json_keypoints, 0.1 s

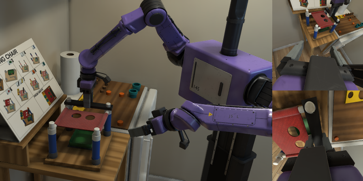R 465 -374 1023, -1 0 -100, -67 -74 0, 33. L 474 46 1139, 20 -79 -57, -97 -24 0, 94. Base. Camera 1059 784 1735, -53 -72 -44, -82 56 7
{"right": {"points": [465.6, -374.1, 1143.2, 482.6, -353.9, 1023.2, 447.2, -393.3, 1023.2]}, "left": {"points": [450.3, 141.0, 1208.4, 418.6, 31.9, 1139.5, 529.3, 59.3, 1139.4]}, "base": [0.0, 0.0, 0.000]}

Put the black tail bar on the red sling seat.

{"right": {"points": [465.6, -373.9, 1143.1, 489.7, -346.0, 1023.1, 440.2, -401.0, 1023.2]}, "left": {"points": [450.4, 140.8, 1208.4, 418.6, 31.8, 1139.5, 529.3, 59.2, 1139.4]}}
